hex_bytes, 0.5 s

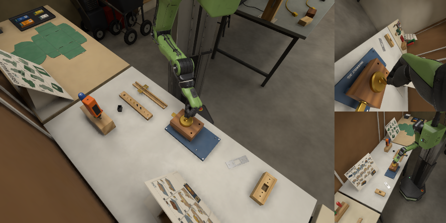R 98 671 412, -29 90 -33, 70 -4 -72, 0, tips 12 42 124, 17 51 126, 7 44 66, -10 42 58. Base. Camera 806, 0 84 54, 100 -1 0

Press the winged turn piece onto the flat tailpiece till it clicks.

8277F8843800800800FFF80886D7D381478E7CD8007FE8168007FA814800800800
